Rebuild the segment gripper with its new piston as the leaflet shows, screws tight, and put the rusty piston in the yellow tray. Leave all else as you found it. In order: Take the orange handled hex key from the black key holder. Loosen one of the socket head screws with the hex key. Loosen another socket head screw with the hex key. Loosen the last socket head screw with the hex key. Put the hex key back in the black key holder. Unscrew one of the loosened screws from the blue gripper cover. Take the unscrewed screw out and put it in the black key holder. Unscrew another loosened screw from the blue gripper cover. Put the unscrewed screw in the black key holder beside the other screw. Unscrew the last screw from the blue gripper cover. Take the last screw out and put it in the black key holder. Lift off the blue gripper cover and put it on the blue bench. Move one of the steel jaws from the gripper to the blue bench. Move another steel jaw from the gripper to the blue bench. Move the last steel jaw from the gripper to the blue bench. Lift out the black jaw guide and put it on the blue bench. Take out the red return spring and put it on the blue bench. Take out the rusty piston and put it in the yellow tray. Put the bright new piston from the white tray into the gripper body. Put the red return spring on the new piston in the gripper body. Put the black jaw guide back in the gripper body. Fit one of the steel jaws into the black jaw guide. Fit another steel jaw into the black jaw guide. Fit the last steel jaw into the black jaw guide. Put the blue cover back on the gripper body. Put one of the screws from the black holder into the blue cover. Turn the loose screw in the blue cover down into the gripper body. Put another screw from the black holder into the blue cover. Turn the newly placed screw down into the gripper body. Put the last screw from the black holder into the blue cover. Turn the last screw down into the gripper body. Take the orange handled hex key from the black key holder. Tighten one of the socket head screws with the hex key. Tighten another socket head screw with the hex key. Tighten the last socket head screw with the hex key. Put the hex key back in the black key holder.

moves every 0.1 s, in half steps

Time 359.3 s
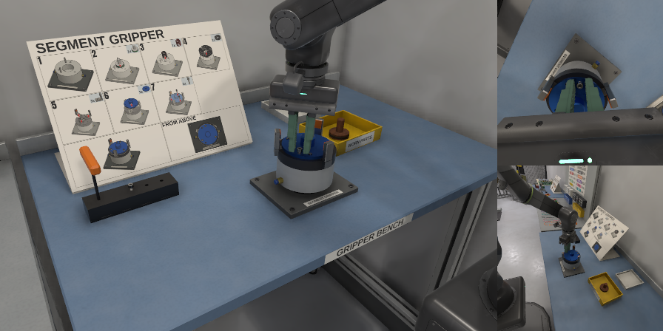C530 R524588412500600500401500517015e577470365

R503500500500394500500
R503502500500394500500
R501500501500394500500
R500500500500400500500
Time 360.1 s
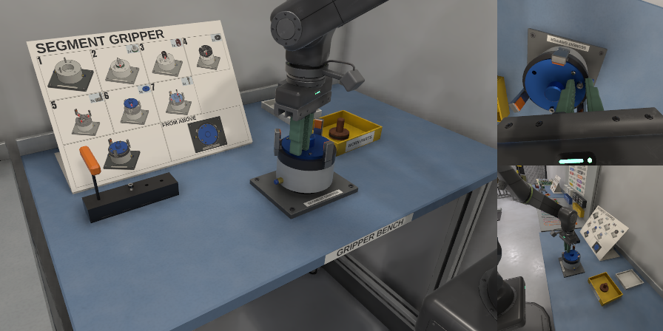C530 R524588412500600500438500422015e577470365

R501500501500500500485
hold
hold
hold
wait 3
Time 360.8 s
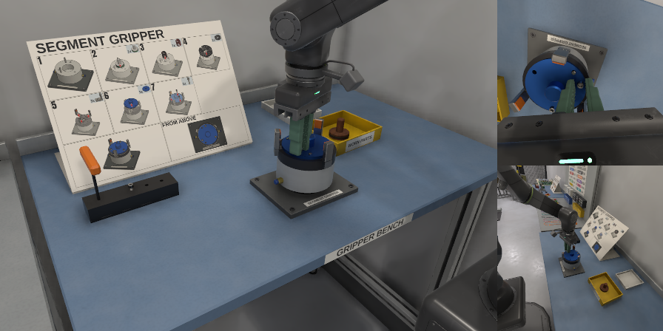C530 R524588412500600500438500422015e577470365

hold
hold
R503498500500500500500
R503498500500508500500
R503500500500544500500
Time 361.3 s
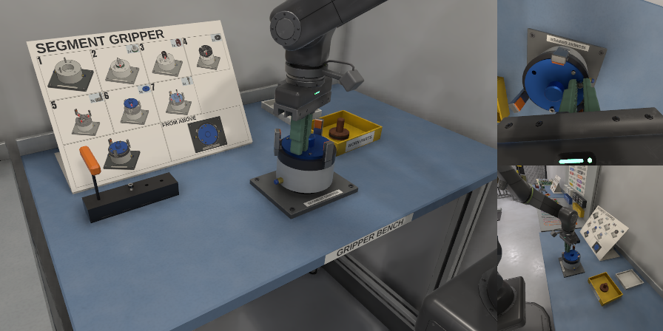C530 R524588412500600500436500423009e577470365

R503500500500582500500
R501500499500602500500
R501500499500606500500
R500500497500606500500
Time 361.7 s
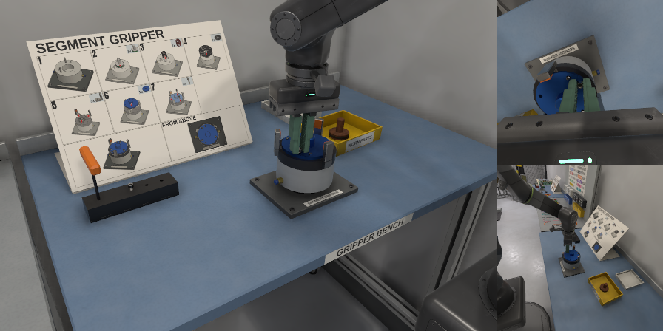C530 R524588412500600500402500481009e577470365

R500500497500606500500
R500500497499606501500
R500500497499606501500
R499500499500606500500
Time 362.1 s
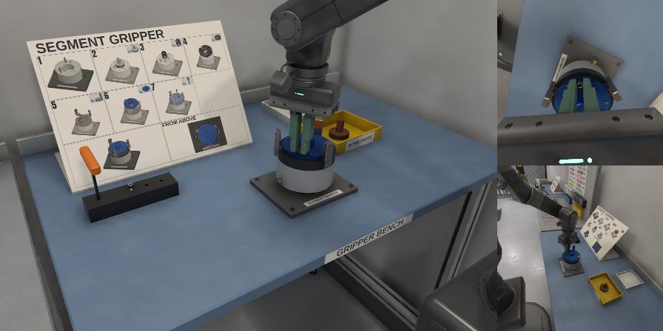C530 R524588412500600500417500556009e577470365

R499500499500606500500
R499498499499606501500
R497498500499606501500
R497498500500606500500
